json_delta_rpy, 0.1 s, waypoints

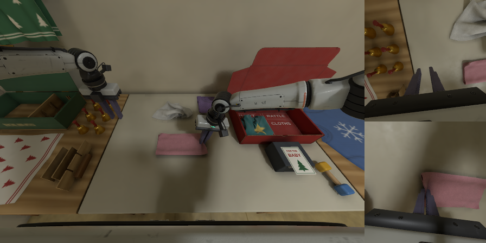R 465 -103 19, 0 14 -99, 1 99 14, 6. L 542 315 124, 1 1 -100, -1 -100 -1, 28. Base. Head 0 50. Camera 146 0 551, 64 0 -76, 0 -100 0

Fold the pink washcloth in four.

{"right": {"position": {"x": -0.5, "y": -0.4, "z": -3.6}, "rotation": {"roll": -0.1, "pitch": 0.5, "yaw": 0.3}, "grip": 0.00}, "left": {"position": {"x": 1.0, "y": -1.1, "z": -0.8}, "rotation": {"roll": 0.1, "pitch": 0.1, "yaw": -0.1}}, "head": {"pan": 0.0, "tilt": -0.1}}
